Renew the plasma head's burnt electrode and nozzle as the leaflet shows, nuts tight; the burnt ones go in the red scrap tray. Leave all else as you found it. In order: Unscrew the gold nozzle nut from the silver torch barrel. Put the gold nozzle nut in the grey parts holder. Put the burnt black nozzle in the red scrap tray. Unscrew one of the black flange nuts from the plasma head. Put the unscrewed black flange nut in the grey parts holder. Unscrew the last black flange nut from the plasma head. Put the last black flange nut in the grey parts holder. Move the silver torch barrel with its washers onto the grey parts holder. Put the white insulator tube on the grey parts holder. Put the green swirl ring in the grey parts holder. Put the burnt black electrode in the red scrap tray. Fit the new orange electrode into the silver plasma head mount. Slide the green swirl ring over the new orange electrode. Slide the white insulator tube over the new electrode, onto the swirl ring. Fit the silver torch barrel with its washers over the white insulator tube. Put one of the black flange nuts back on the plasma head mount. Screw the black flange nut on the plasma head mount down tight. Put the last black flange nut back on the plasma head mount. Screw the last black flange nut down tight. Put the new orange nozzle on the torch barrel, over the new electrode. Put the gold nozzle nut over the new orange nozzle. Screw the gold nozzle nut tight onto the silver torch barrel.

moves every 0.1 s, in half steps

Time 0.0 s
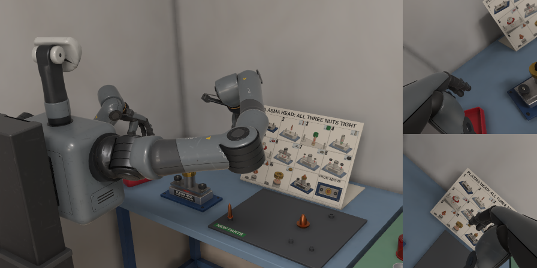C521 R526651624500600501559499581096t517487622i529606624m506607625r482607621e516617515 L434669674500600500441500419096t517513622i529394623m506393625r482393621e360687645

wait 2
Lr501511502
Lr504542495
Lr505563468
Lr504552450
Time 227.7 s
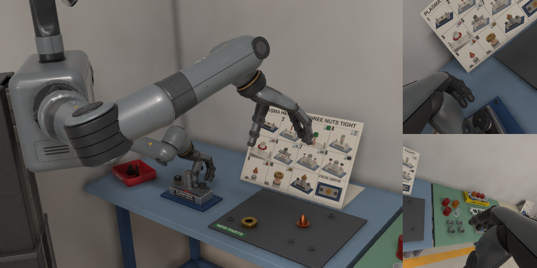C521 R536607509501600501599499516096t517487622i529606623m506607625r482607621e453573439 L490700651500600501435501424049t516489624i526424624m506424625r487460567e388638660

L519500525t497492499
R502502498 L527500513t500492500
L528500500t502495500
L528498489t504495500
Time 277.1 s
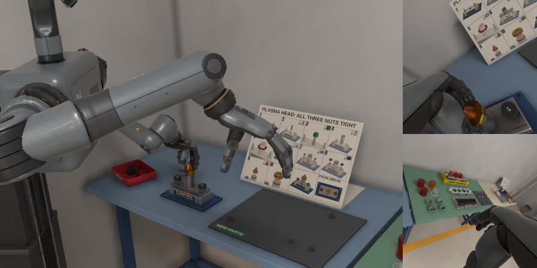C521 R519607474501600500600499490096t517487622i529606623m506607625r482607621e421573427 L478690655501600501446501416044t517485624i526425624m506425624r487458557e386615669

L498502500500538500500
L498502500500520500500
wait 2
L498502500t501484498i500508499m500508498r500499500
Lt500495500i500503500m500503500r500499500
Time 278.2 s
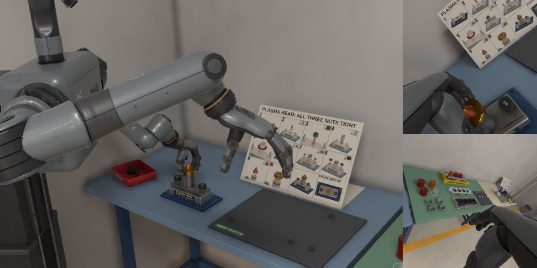C521 R520607474501600500600499490096t517487622i529606623m506607625r482607621e421573427 L478690654501600501436501424050t517488624i526421625m506421625r487458557e384609671

Lt500506500i501491500m500492500r500501505
Li501493500r500501505
Li500497500r500501506
Lr500501505
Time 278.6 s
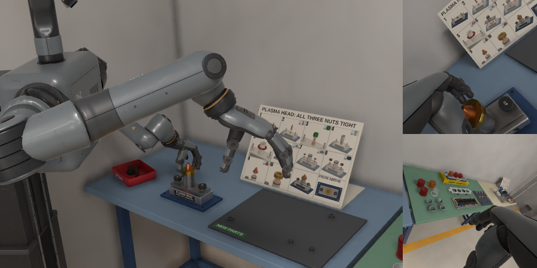C521 R520607474501600500600499490096t517487622i529606623m506607625r482607621e421573427 L478690654501600501436501423063t517493624i527414625m506414625r487460563e384609671

hold
Lr500500502
Lt500499500
hold
L500498504
L493492527
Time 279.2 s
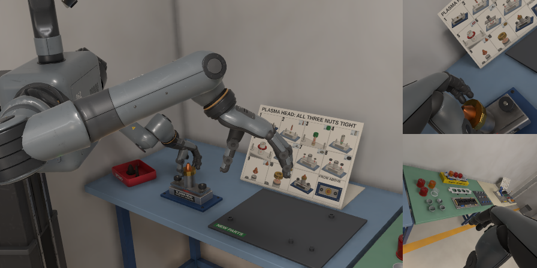C521 R520607474501600500600499490096t517487622i529606623m506607625r482607621e421573427 L478690655501600501436501423062t517493624i527414625m506414625r487460566e384609671

L490488551e483458508
L503492555
L522496549500500500500
L538500537
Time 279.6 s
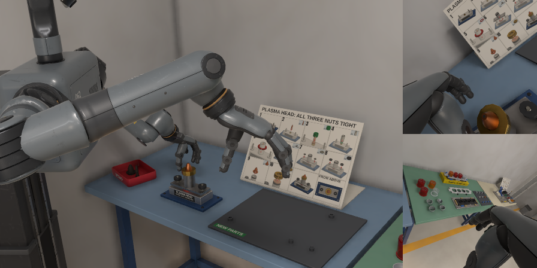C521 R519607474501600500600499490096t517487622i529606623m506607625r482607621e421573427 L478688666500600500436500424067t515497623i527414625m506414625r487460566e383603672

L546500522t502494500
L550498502t504493501e541512511
L548500484t506495501
L541500465t509498501
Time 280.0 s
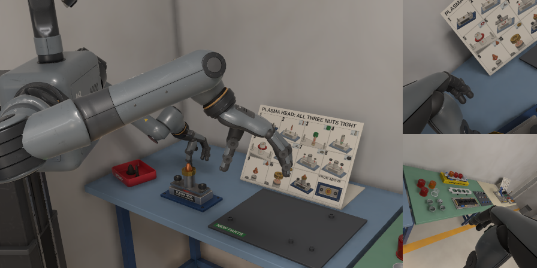C521 R519607474501600500600499490096t517487622i529606623m506607625r482607621e421573427 L487688669500600500435501424057t512487623i527414625m506414625r487460566e391605674

L526500453t509503500
L506500450t505506500
L488500454t502507500
L472500466t498506500
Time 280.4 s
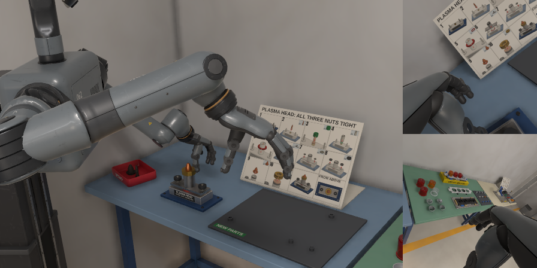C521 R520607473501600500599499490096t517487622i529606623m506607625r482607621e421573427 L490688658501600501436501424059t522489624i527414625m506414625r487460566e394611673

R500498504 L460500479t496504500e476488499
L454502496t495504500e468476500
L454504514t493504500e462472497
L460502531t492500500e464468498
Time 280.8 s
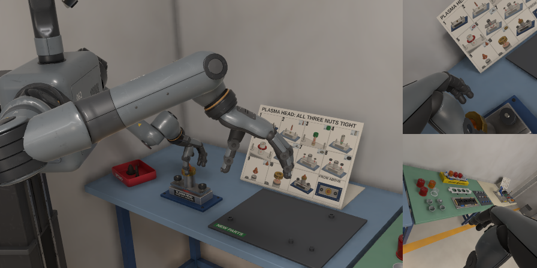C521 R520607473501600500599499490096t517487622i529606623m506607625r482607621e422573427 L482688656501600500436501423067t521498624i527414625m506414625r487460566e388607673

L472502543e472468500
L494502550t495493500e488476502
L512502548t498492500e501486504
R502502498 L530502534t500492500e517498508
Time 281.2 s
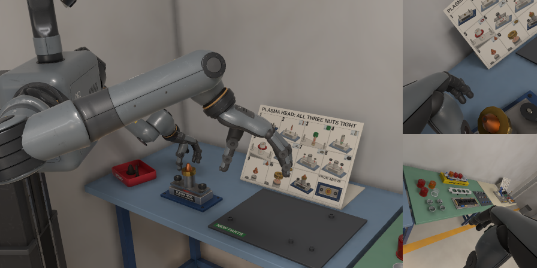C521 R519607474501600500600499490096t517487622i529606623m506607625r482607621e422573427 L478689666501600500436500423066t512496623i527414625m506414625r487460566e384602673

L542500519t502493500e531508510
L546498502t504495500
L544498485t506497500
L538498469t508501501
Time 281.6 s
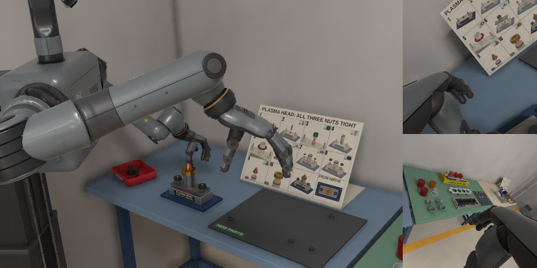C521 R520607474501600500600499490096t517487622i529606623m506607625r482607621e421573427 L487689668501600501436501424055t512486623i527414625m506414625r487460566e391605675

L526500457t508505501
L506500452t505507501
L488500452t503509500e502512496
L470500462t500510500e490500497
